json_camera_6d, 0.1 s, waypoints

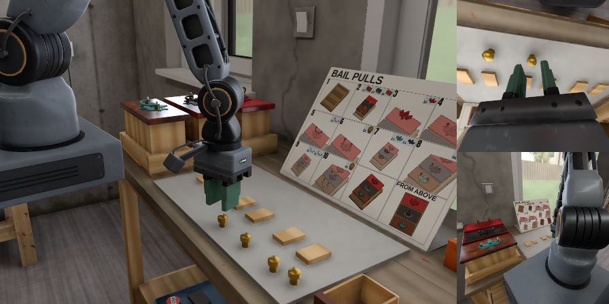R -11 87 722, 0 95 32, -76 -21 62, 28. Base. Camera 376, 0 -95 -32
{"arm": {"position": [-0.011, 0.087, 0.722], "rotation": [-0.651, 0.243, -0.719, -0.759, -0.205, 0.618], "gripper": 0.028}, "base": [0.000, 0.000, 0.000]}

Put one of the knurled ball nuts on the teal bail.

{"arm": {"position": [-0.011, 0.092, 0.723], "rotation": [-0.652, 0.243, -0.718, -0.758, -0.205, 0.619], "gripper": 0.028}, "base": [0.000, 0.000, 0.000]}
